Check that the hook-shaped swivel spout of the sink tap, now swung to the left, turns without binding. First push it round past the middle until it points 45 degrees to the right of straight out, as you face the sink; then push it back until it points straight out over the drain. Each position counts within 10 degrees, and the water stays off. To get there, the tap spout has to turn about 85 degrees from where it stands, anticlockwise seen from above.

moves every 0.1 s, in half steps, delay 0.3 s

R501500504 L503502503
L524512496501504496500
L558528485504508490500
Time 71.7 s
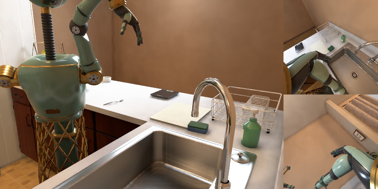C516 R385508407594483530521460411081t513490603i518589604m503590605e306528457 L490504451507586450437465430081t513510603i518411604m503411605e436496479

L579542478507512487500
L588550476507514485500
L589556477507516482500
L585562478507518479500
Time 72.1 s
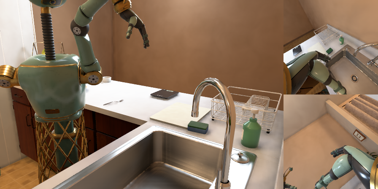C516 R384508407594483530521460411081t513490603i518589604m503590605e306528457 L498508449509587452433470432081t513510603i518411604m503411605e438496477

L578566483506518475500
L569568485505520470500
L560566489505520468500
L548564495503520466500
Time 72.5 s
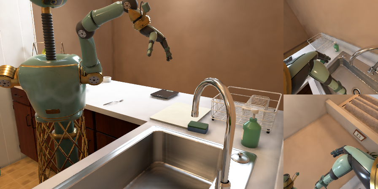C516 R385508407594483530521460411081t513490603i518589604m503590605e306528457 L517521443515589456421484440081t513510603i518411604m503411605e444498473

L540562500502522467500
L534558503502522467500
L530556507502520467500
L524556510502522470500
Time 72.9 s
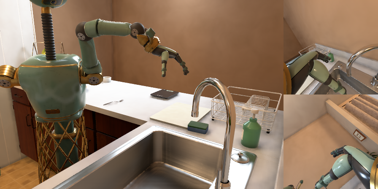C516 R385508407594483530521460411081t513490603i518589604m503590605e306528457 L530536441529585456412506453081t513510603i518411604m503411605e444500469

L521556513502524470500
L521556516500524472500
L518556519500524472500
L515556521499526473500
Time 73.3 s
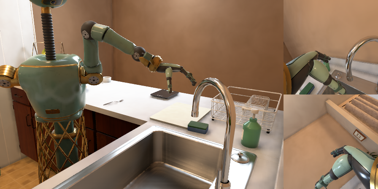C516 R385508407594483530521460411081t513490603i518589604m503590605e306528457 L537550442541577451409530471081t513510603i518411604m503410605e452499473

L513554519499528473500
L511552514500528475500
L514548506500528475500
L518542493499528476500
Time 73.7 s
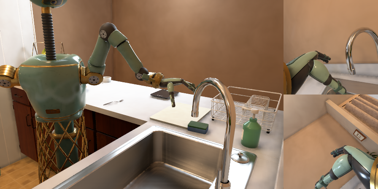C516 R385508407594483530521460411081t513490603i518589604m503590605e306528457 L540560445545569443412547487081t513510603i518411604m503410605e465500477

L523532472499524479500
L527518451499520482500
L525508445499514487500
L519500451
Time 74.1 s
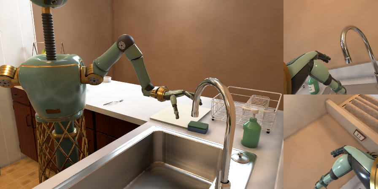C516 R385508407594483530521460411081t513490603i518589604m503590605e306528457 L545571442544560433423564507081t513510603i518411604m503411605e484515478

L510496468
hold
hold
hold
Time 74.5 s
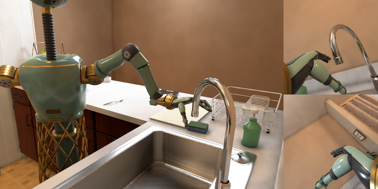C516 R385508407594483530521460411081t513490603i518589604m503590605e306528457 L550573432543557430427568511081t513510603i518411604m503411605e487520475

hold
hold
hold
L496498501501500499500
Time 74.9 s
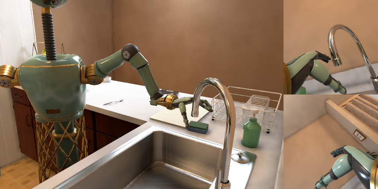C516 R385508407594483530521460411081t513490603i518589604m503590605e306528457 L550572432543557430427568511081t513510603i518411604m503411605e487520475

hold
hold
L494498503
L484496498
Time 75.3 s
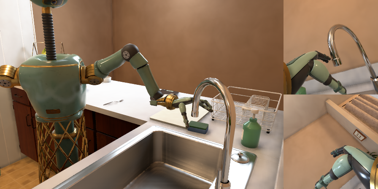C516 R385508407594483530521460411081t513490603i518589604m503590605e306528457 L550573431543557431428568511081t513510603i518411604m503411605e487520475

L472492491501498499500
L462494490503496494500
L455498488504498493500
L451500484507498490500
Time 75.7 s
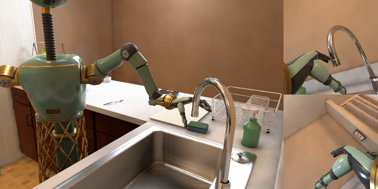C516 R385508407594483530521460411081t513490603i518589604m503590605e306528457 L548572431543558431428568511081t513510603i518411604m503411605e486520474

L449500482510496487500
L445502478511494486500
L441504471513494485500
L441504465513494485500
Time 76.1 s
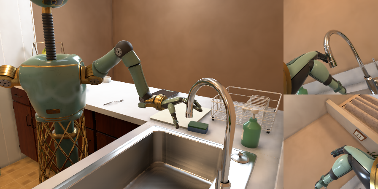C516 R385508407594483530521460411081t513490603i518589604m503590605e306528457 L537572427550558436433573513081t513510603i517411604m503410605e479517468

L445502461514494486500
L450502457516494487500
L452502454516496487500
L460502450516496487500i501500500
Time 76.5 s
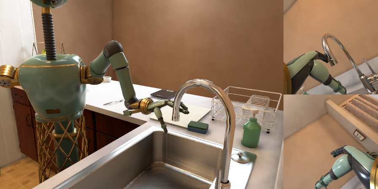C516 R385508407594483530521460411081t513490603i518589604m503590605e306528457 L525572420560557444441579517081t513510603i517411604m503411605e469517459

L464502446517494489500
L470500443517494489500
L475500440517494489500
L481500438519494490500i501501500
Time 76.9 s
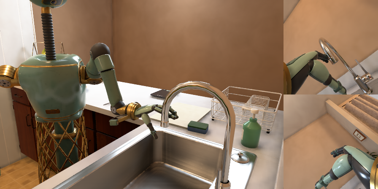C516 R385508407594483530521460411081t513490603i518589604m503590605e306528457 L516573408568558455447581524081t513510603i518411604m503411605e458519453

L488500439519494490500
L494500445517496492500
L498498452516496493500
L502498462513498496500
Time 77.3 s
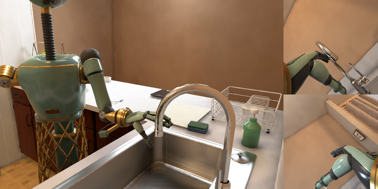C516 R385508407594483530521460411081t513490603i518589604m503590605e306528457 L512573396574557465452582532081t513510603i518412604m503411605e453523450

L503498472509498497500
L504498487504500499500i500499500
hold
L501498504
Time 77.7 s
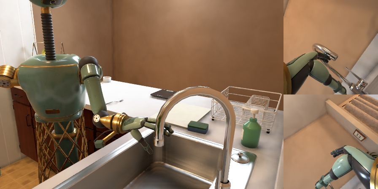C516 R385508407594483530521460411081t513490603i518589604m503590605e306528457 L511573385578558474454580539081t513510603i518412604m503411605e451530447

L501498504500500500500i499500500
L501500504
hold
hold
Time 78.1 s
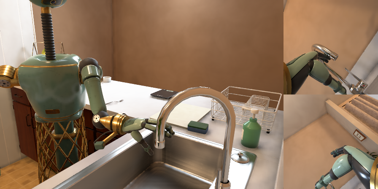C516 R385508407594483530521460411081t513490603i518589604m503590605e306528457 L512573384578558475454579540081t513510603i518410604m503410605e452531446

hold
L503500506
L504500507
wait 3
L480500520501504499500
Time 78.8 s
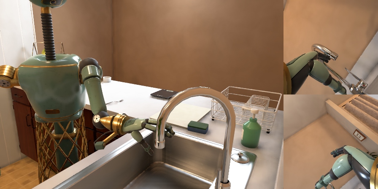C516 R385508407594483530521460411081t513490603i518589604m503590605e306528457 L512573384578558475454579540081t513510603i517410604m503411605e452531446

L456502532504508499500
L443500525506508497500
L441498505506510497500
L452500477507512499500
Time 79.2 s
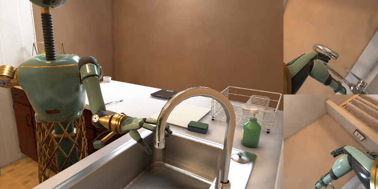C516 R385508407594483530521460411081t513490603i518589604m503590605e306528457 L508573387577558473456579543081t513510603i517410604m503411605e449527447

L474502453510514499500
L504502443509514497500
L528500445506512497500
L542498457504510499500
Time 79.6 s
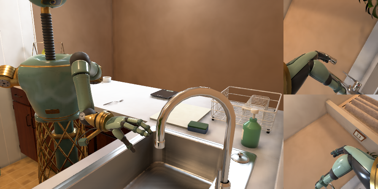C516 R384508407594483530521460411081t513490603i518589604m503590605e306528457 L497573384576557470461577550081t513510603i517410604m503411605e444526447

L550498471504508499500
L547498488503508500500
L535498505500506500500
L517498523499504499500
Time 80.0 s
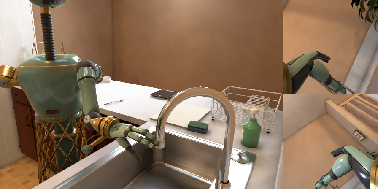C516 R385508407594483530521460411081t513490603i518589604m503590605e306528457 L505573371575558468467575557081t513510603i517410604m503410605e451535445

L500498540497504500500
L492500549494504503500
L494500554494504503500
L499502559494504503500
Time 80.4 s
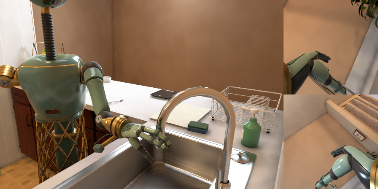C516 R385508407594483530521460411081t513490603i518589604m503590605e305528457 L509573373574558465469575558081t513510603i517410604m503411605e454534446

L503502567494506503500
L509500569493506504500
L513500568493504504500
L520502567493504504500
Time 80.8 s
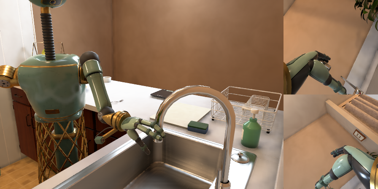C516 R384508407594483530521460411081t513490603i518589604m503590605e306528457 L507573386571557458470577556081t513510603i517410604m504410605e453524449

L523502564494504503500
L525502557496504504500
L525502548496502504500m499500500
L522502537496502501500
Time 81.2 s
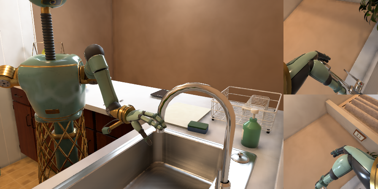C516 R385508407594483530521460411081t513490603i518589604m503590605e306528457 L510573398567557453471579554081t513510603i517410604m504410605e456520452

L518500527497502503500
L510500516
Lm499501500
hold
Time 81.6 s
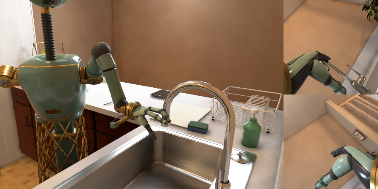C516 R385508407594483530521460411081t513490603i518589604m503590605e306528457 L514573407565557449470580552081t513510603i517410604m503410605e462518455

hold
L501500504
L497500503
L475500491
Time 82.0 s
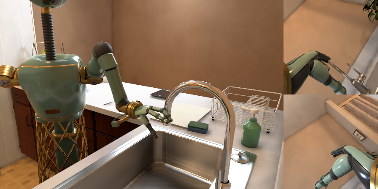C516 R385508407594483530521460411081t513490603i518589604m503590605e306528457 L515573408564557449470580552081t513510603i517410604m503411605e463518456

L447498480m501500500
L427494479
L417494481
L415492485
L421492491
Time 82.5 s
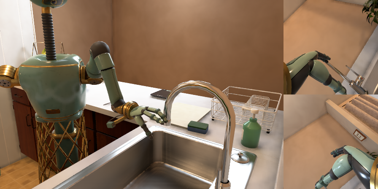C516 R385508407594483530521460411081t513490603i518589604m503590605e306528457 L509573406564557449470580552081t513510603i517410604m503411605e459517455

L435494496
L452496499
L475498500
hold
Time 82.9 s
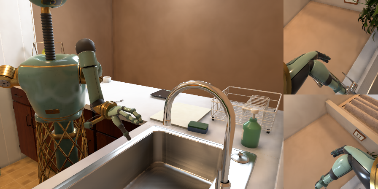C516 R384508407594483530521460411081t513490603i518589604m503590605e306528457 L489571402565557450470580552081t513510603i517410604m504411605e444514454

hold
hold
hold
hold
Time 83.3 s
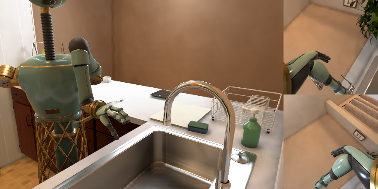C516 R385508407594483530521460411081t513490603i518589604m503590605e306528457 L483571401565557450470580552081t513510603i517410604m504411605e442514454

L500498503
L501498501
hold
hold
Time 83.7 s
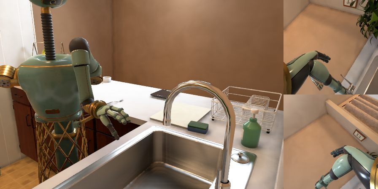C516 R385508407594483530521460411081t513490603i518589604m503590605e306528457 L484571401564557449470580552081t513510603i517410604m504411605e442514455

hold
hold
hold
hold
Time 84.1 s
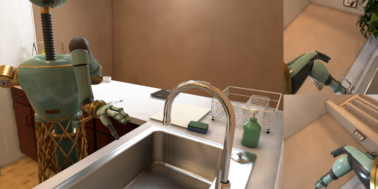C516 R385508407594483530521460411081t513490603i518589604m503590605e306528457 L484570401564557449470580552081t513510603i517410604m504411605e442514455

hold
hold
hold
hold
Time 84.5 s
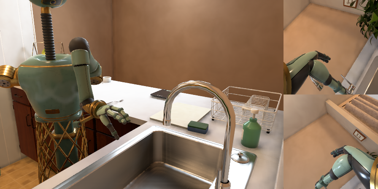C516 R385508407594483530521460411081t513490603i518589604m503590605e306528457 L484570401564557449470580552081t513510603i517410604m504411605e442514455

done
